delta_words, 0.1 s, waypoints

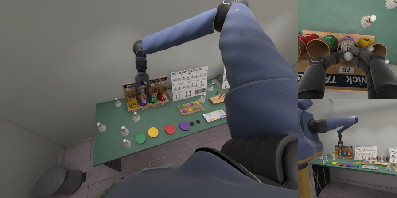R -55 599 629, -1 100 2, -95 -1 -31, 18, tips 0 -21 177, 15 19 178, -15 21 179. Base. Camera 816, 0 75 66, 100 0 0

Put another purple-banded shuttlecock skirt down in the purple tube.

R down 6 near 1 tipnear 1 tipright 1 close 14t500504499i500498499m500495499 B500500501
